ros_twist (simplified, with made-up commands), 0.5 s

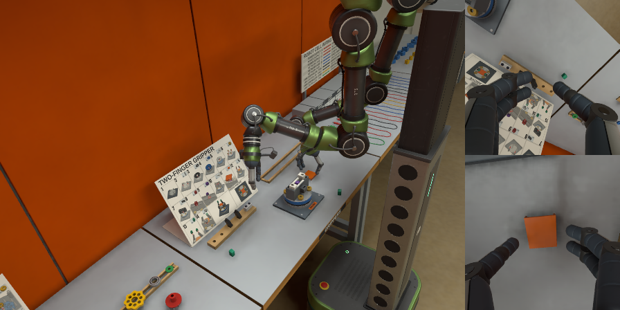R 328 -7 846, 0 0 -100, 100 -1 0, 62, tips 0 -40 146, 12 38 147, -12 39 147. L 304 439 1081, 0 0 -100, -50 87 0, 27, tips 0 23 146, 12 -21 147, -12 -22 146. Base. Camera -340 1220 1883, 57 -61 -56, -77 -63 -10

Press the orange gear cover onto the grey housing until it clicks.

right_twist: {linear: {x: -0.002, y: 0.000, z: -0.050}, angular: {x: 0.00, y: -0.05, z: 0.00}}
right_gripper: {position: 0.062}
right_thumb: {thumb_x: 0.000, thumb_y: 0.000, thumb_z: 0.000}
right_index: {index_x: 0.000, index_y: 0.000, index_z: 0.000}
right_middle: {middle_x: 0.000, middle_y: 0.000, middle_z: 0.000}
left_twist: {linear: {x: 0.000, y: 0.000, z: 0.000}, angular: {x: 0.00, y: 0.00, z: 0.00}}
left_gripper: {position: 0.027}
left_thumb: {thumb_x: 0.000, thumb_y: 0.000, thumb_z: 0.000}
left_index: {index_x: 0.000, index_y: 0.000, index_z: 0.000}
left_middle: {middle_x: 0.000, middle_y: 0.000, middle_z: 0.000}
cmd_vel: {linear: {x: 0.000, y: 0.000}, angular: {z: 0.000}}
